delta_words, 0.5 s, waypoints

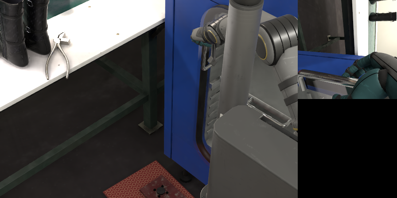R 165 885 1224, 38 79 48, -78 0 62, 29, tips 13 20 104, 18 60 105, 4 62 105. Camera 1747, -1 67 74, 100 2 0

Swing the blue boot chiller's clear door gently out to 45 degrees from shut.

R right 0 tipaway 0 close 10t499504501i500494501m500493501
